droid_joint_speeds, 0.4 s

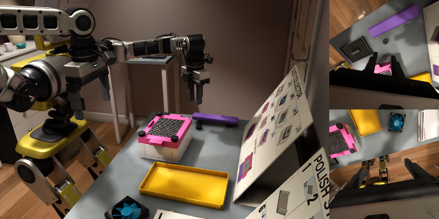R joints -13 135 45 127 -41 82 -124, 282 -192 1064, 0 0 -100, 0 -100 0, 110. L joints 87 46 -75 103 -90 102 110, 443 200 933, 0 0 -100, 80 -60 0, 36. Torso joints 335. Base. Camera 710 -734 1351, -35 83 -43, 93 36 -6

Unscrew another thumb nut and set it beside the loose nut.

[0.00, 0.00, 0.00, 0.00, 0.00, 0.00, 0.00, 0.00, -0.01, 0.01, 0.03, 0.16, 0.03, 0.02, -0.58, 0.67, 0.000, 0.000, 0.000, 0.000]
